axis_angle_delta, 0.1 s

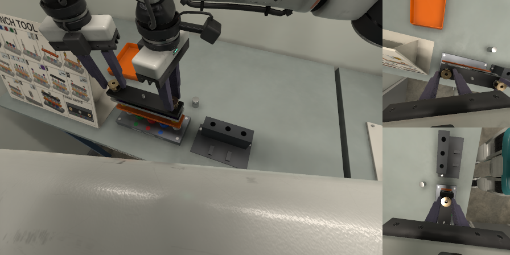R 388 78 175, 0 0 -100, -95 31 0, 31. L 436 256 173, 0 0 -100, 11 -99 0, 43. Base. Head 5 62. Camera 134 6 508, 47 4 -88, 9 -100 0

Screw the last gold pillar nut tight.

right position: 0.0 0.0 0.0; rotation: -0.07 0.00 -1.00 0.1; gripper: 2.1
left position: 0.0 0.0 0.0; rotation: 0.00 0.00 1.00 11.5
base: 0.0 0.0 0.0
